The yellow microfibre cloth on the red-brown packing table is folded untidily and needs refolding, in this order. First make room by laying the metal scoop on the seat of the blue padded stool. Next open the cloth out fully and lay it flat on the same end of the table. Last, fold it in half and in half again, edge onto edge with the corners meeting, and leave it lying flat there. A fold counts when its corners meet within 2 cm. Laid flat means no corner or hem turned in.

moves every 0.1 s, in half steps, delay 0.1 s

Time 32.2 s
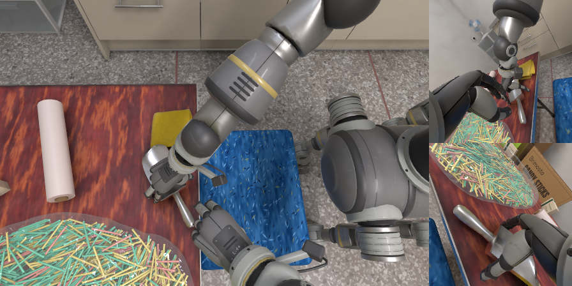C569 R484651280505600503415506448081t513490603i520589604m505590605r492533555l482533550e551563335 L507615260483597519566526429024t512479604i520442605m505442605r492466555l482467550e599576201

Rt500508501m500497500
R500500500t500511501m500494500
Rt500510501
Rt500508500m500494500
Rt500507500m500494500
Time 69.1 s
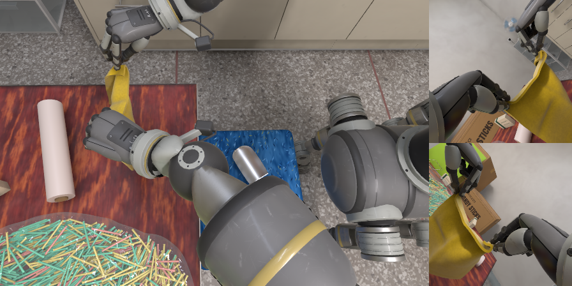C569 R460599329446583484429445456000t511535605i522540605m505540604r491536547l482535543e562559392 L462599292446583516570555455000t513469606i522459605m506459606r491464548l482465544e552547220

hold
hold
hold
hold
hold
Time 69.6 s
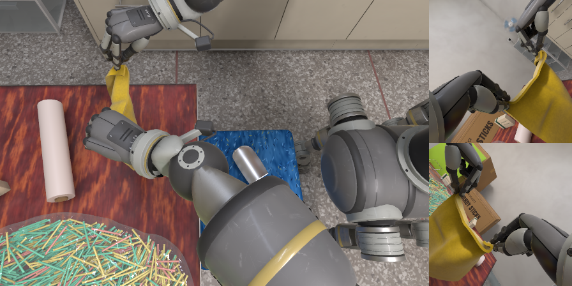C569 R460599329446583484429445456000t511535605i522540605m505540604r491536547l482535543e562559392 L462599292446583516570555455000t513469606i522459605m506459606r491464548l482465544e552547220

hold
hold
hold
hold
hold
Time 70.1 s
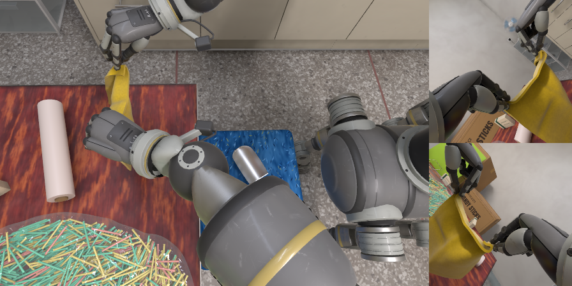C569 R460599329446583484429445456000t511535605i522540605m505540604r491536547l482535543e562559392 L462599292446583516570555455000t513469606i522459605m506459606r491464548l482465544e552547220

hold
hold
hold
hold
hold
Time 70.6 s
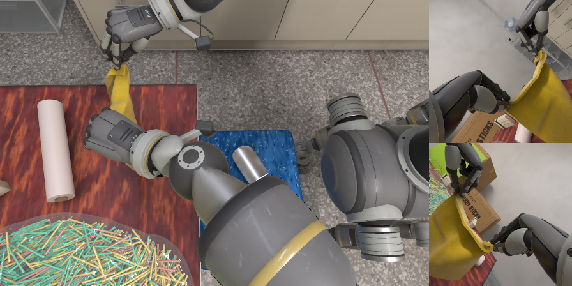C569 R460599329446583484429445456000t511535605i522540605m505540604r491536547l482535543e562559392 L462599292446583516570555455000t513469606i522459605m506459606r491464548l482465544e552547220

hold
hold
hold
hold
R454502500498504502500 L456502498502498504500e487500533
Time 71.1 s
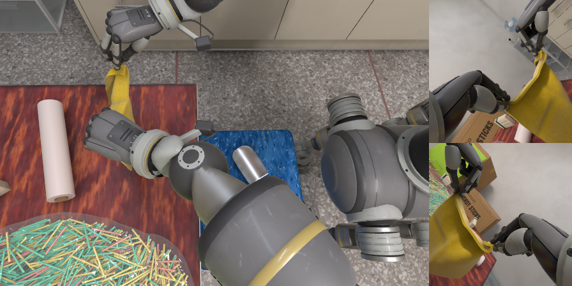C569 R460599329446583484429445456000t511535605i522540605m505540604r491536547l482535543e562559392 L462599292446583516570555455000t513469606i522459605m506459606r491464548l482465544e552547220

R412504499496506504500 L413502497502496506500e482512570
R407508498498504504500 L409506498502496506500e487526583
R424508498498504504500 L425508496504496506500t501487496m499506497e497536589
R454514498 L455518496502496502500t501485495i496507497m499507496e505534578
R492540501500504498500 L496548498500496496500t501484494i496508497r500500499l500500499e512532543
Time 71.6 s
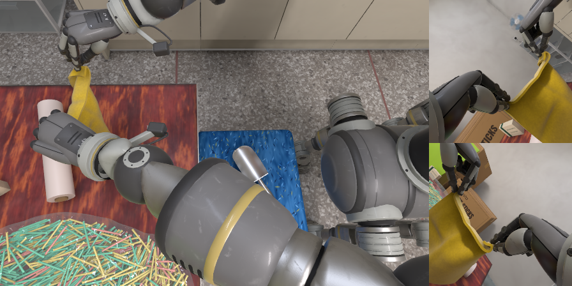C569 R440600328443580485429442460000t511535605i522540605m505540604r491536547l482535543e551556377 L442599291442579517569559458000t513469606i522459605m506459606r491464548l482465544e549551237

R528560504 L530560501498498494500t501482494i496509497m499508496e516532503
R556568501502502496500 L556568501498498494500t501484494i496508497m498507496e524532472
R570570502502500496500 L570572500t500488497i497506498m498505498e533538461
R575574504 L576574502500500498500e541550468
R575578504 L575576504r500500501l500500501
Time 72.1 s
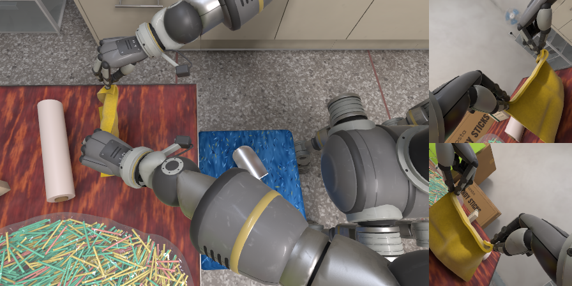C569 R452617329445582486427445460000t511535605i522540605m505540604r491536547l482535543e559567375 L455618291445582515572556459000t512469606i522459605m505459606r491464548l482465543e554560238

R574574502 L575574504t501488496m500506497
R572570502 L574570502e557558491
R570568502500500498500 L570566502500500498500e556550493
R568564502502500496500 L568562502499500494500
R566556500501500494500 L564556503497500492500
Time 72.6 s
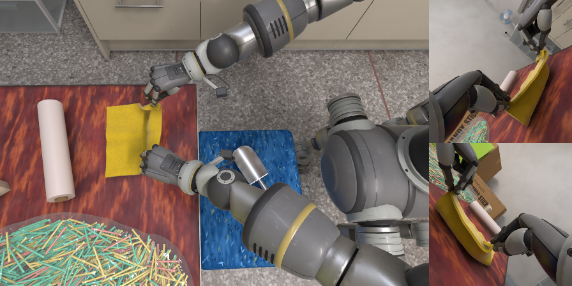C569 R472637331446583486426446460000t511535605i522540605m505540604r491536547l482535543e578583374 L475637292447583515573554459000t513469606i522460605m506459606r491464549l482465544e569576234

R564550501501500492500 L564552501497500492500
R560548503501502490500 L562550503497500492500
R546538502501502492500 L548536502497500492500
R522518500 L522516502
hold
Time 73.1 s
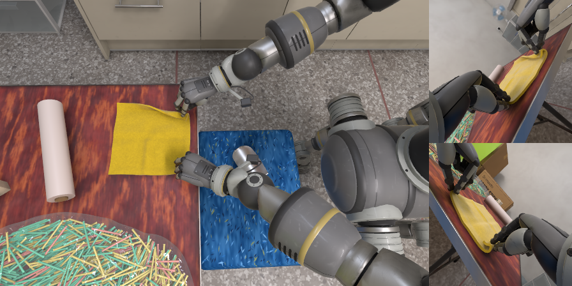C569 R488649331452587488422451460000t511535605i522540605m505540604r491536547l482535543e591588374 L490649293453587513577548458000t513469606i522460605m506459606r491464549l482465544e577581232

L500502500
hold
R500500500
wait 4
Rt503513495i496494497m500496498 Li497504498m499504497
Rt502504498i498500500m500503500r500500502l501499502 Lt500495498i499498500m500498499r500500501l500500501
Rt502493500i499510501m500512501r500499503l501498504 Lt500504499i499489501m500488499r500502505l501502503
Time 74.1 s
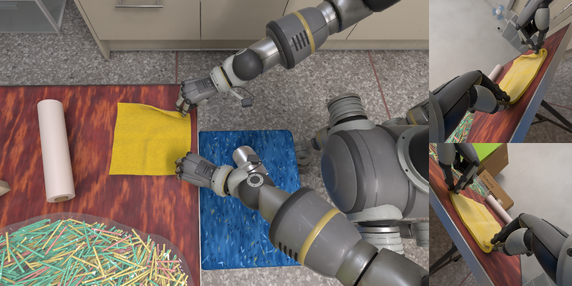C569 R488649331452587488422451460000t511535605i522541605m505540604r491536547l482535543e591588374 L490650293453587513577548458000t512469606i521460605m506459606r491464549l482465544e578581232

Rt502487500i499515501m501515501r500498507 Lt500509499i499485501m500485500r500501504l501502504
Rt501486500i500516500m500513501r500499504l500499503 Lt501510499i499484500m499486499l500501504
Rt500491500i499510499 Lt500507500i499490499m499493500r500500502l500500503
Rt500497500i499504499r500500502l500500501
Ri499500500l500500501 Li500500499r500500502
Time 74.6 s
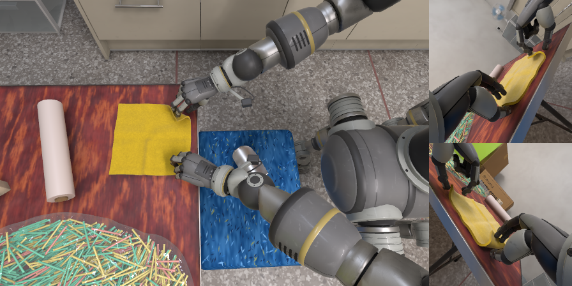C569 R488649331452587488422451460022t512522605i520557605m505556605r492534553l482533547e591588374 L490649293453587513577548458023t513478605i520443605m505443605r492466553l482467549e578581232

R502494502l500500501 L502494498i500501500
R510480503r500500502l500500501 L510480497r500500501
R516464505l500500501 L516462495r500501501
R514448505r500500501l500500501 L514446497
R508448501 L508450497
